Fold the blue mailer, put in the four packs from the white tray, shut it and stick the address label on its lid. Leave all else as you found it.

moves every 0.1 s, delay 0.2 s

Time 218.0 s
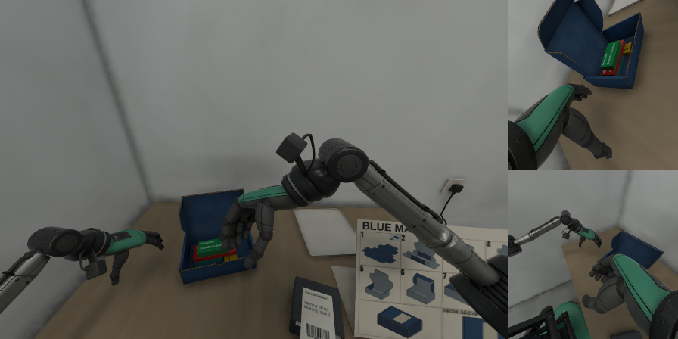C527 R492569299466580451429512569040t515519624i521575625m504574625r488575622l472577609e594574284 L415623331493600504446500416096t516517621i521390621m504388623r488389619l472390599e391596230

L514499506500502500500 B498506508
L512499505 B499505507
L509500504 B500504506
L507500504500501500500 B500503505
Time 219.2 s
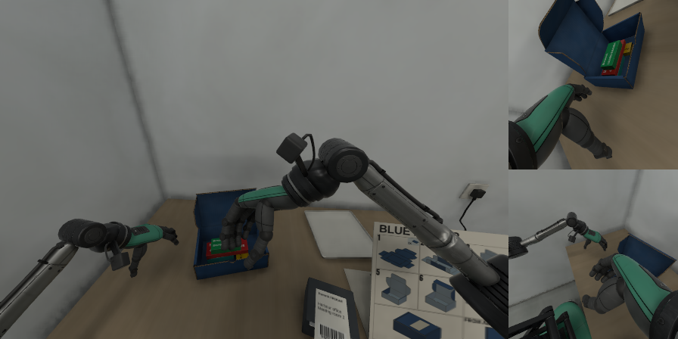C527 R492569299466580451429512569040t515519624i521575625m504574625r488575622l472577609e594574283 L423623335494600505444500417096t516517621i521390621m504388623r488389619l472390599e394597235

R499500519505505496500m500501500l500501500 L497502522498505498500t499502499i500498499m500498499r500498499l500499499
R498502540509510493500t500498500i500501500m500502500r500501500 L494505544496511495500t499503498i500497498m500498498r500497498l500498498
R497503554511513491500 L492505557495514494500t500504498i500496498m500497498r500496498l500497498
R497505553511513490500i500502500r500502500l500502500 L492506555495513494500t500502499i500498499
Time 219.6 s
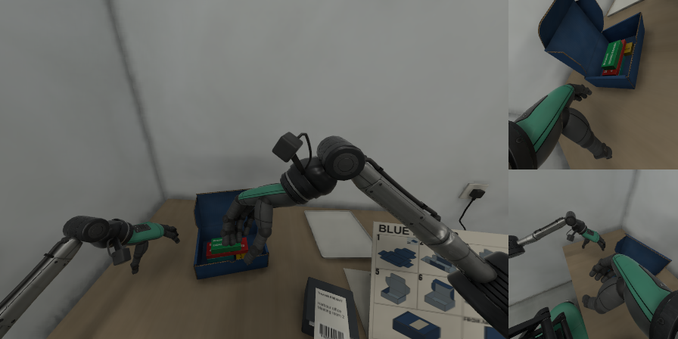C527 R491569307467584458434511574041t515519624i521575625m504575625r488575622l472578609e592572287 L422624343497600502438500421096t515518620i521388621m504387622r488387618l472391599e397596245

R497503543510511491500 L494503547496511495500t500503498i500497498m500497498r500497498l500496497
R498503534509509493500 L496502538497510496500l500497497
R498503529508508495500t500499500m500501500 L496502533498509496500
R498503534509510494500i500501500r500501500 L497502524498506497500
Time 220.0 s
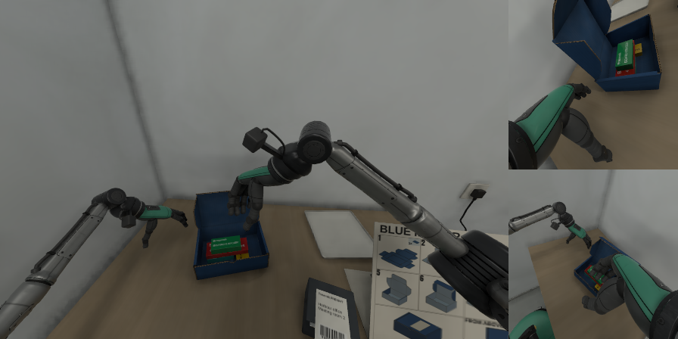C527 R491571325472592473447508584044t515518624i521577625m504576625r488577622l472579609e586567291 L420626361504600495426500433096t515522618i521385618m504384620r488383616l472387596e406586267

R496503542511512492500 L499500512
R496503548512513490500t500498500i500501500m500501500r500501500l500501500 Ll499497497
R496503550512513490500t500499500
R496504550512513491500t500498500i500501500m500502500r500502500l500502500
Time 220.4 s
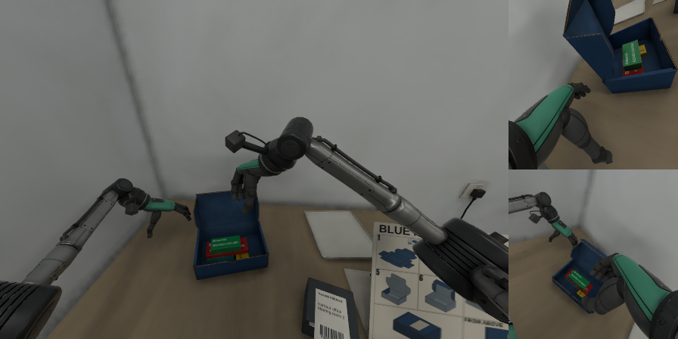C527 R490572341479597490460501592046t515517624i521577625m504577625r488578622l472580609e580564295 L419626368507600493423500437096t515522617i521384618m504383619r488383616l473389597e411578276

R496506550512513491500t500499500m500501500r500501500l500501500 L500500500
R492507550511511492500t500499500i500502500m500501500r500502500l500501500e473488510
R487508550509509493500i500501500r500501500e468488510
R481509549507506495500e462489509
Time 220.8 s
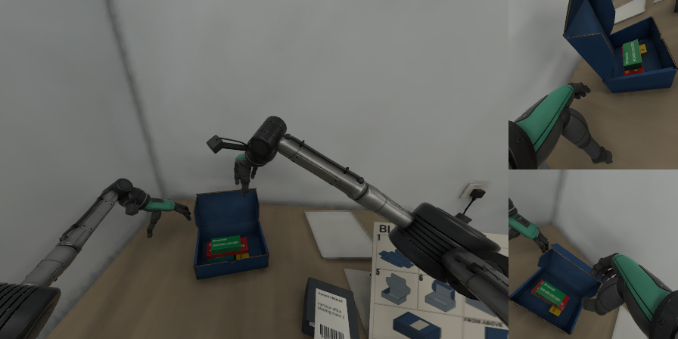C527 R488575362491599507476491597048t515515624i521578625m504579625r488579622l472581609e570560300 L419627368506600493423500437096t515522617i521384618m504383619r488383616l473389597e411578276

R475510548504504497500
R472510546
R472512542
R479516526
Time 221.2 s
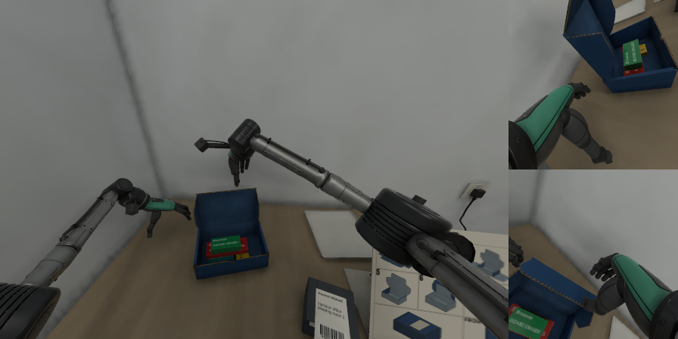C527 R480578382497599512481488597049t515515624i521579625m504579625r488580622l472581609e552555302 L419626368506600493423500437096t515522617i521384618m504383619r488383616l473388597e411578276

R489521503
R499521482
R505518469
R507514463e532518498
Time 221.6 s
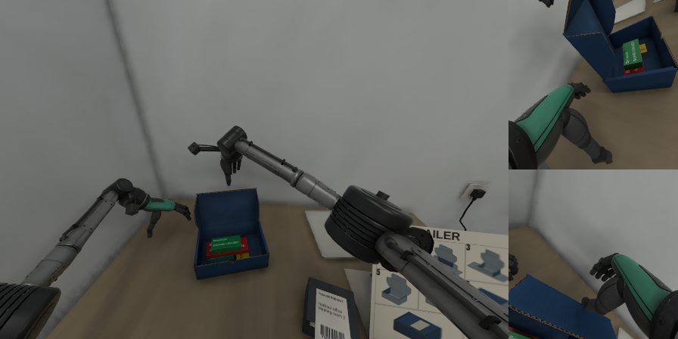C527 R474586385497599513481487597049t515515624i521579625m504579625r488580622l472581609e546557302 L419627368506600493423501437096t515522617i521384618m504383619r488383616l473388597e411578276

R506515461500500500500e530515497
R506517462t500498501
R507520463t500497501
R508523464500500500500
